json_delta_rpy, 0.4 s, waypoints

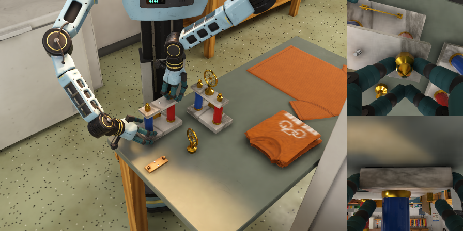R 351 -126 31, -41 67 -62, -85 -53 0, 92, tips 18 -53 131, 19 55 131, -19 45 132, -19 -45 132. L 307 -1 153, 0 0 -100, -70 71 0, 14, tips 18 15 130, 19 -16 131, -19 -5 130, -19 5 130. Base. Camera 1320 -154 985, -73 11 -67, 15 99 0

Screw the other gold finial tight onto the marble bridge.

{"right": {"position": {"x": 0.0, "y": 0.6, "z": 0.1}, "rotation": {"roll": 0.0, "pitch": -0.1, "yaw": 0.0}, "grip": 0.67, "thumb": {"thumb_x": 0.2, "thumb_y": 20.8, "thumb_z": 0.0}, "index": {"index_x": 0.0, "index_y": -32.6, "index_z": -1.0}, "middle": {"middle_x": 0.0, "middle_y": -21.4, "middle_z": -2.0}, "ring": {"ring_x": 0.0, "ring_y": 21.1, "ring_z": -1.9}}, "left": {"position": {"x": 3.0, "y": -4.3, "z": 1.5}, "rotation": {"roll": 0.0, "pitch": 0.1, "yaw": -16.9}, "grip": 0.00, "thumb": {"thumb_x": -0.1, "thumb_y": -21.1, "thumb_z": -10.0}, "index": {"index_x": 0.0, "index_y": 33.9, "index_z": -20.0}, "middle": {"middle_x": 0.0, "middle_y": 30.1, "middle_z": -21.6}, "ring": {"ring_x": 0.0, "ring_y": -30.0, "ring_z": -21.3}}, "base": {"forward": -0.2, "left": 0.0, "turn_left": 0.0}}
